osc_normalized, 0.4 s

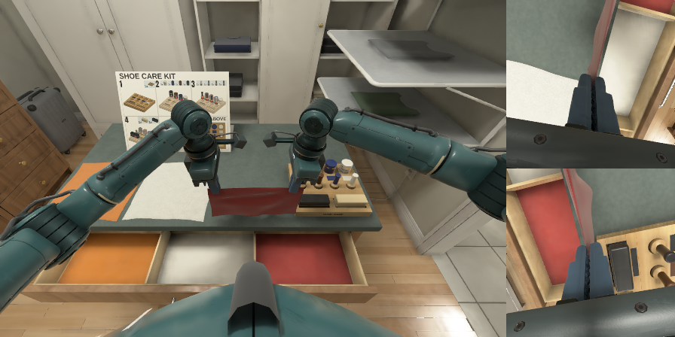R 481 -104 988, 1 10 -99, 100 1 1, 2. L 478 98 987, 1 -10 -99, -100 0 -1, 2. Base. Head 0 45. Camera 110 0 1426, 71 0 -71, 0 -100 0

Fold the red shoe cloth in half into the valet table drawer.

[-0.308, -0.285, -0.024, 0.000, 0.000, 0.000, 1.00, -0.296, -0.289, -0.018, 0.000, 0.000, 0.000, 1.00, 0.000, 0.000, 0.000, 0.000, 0.000]
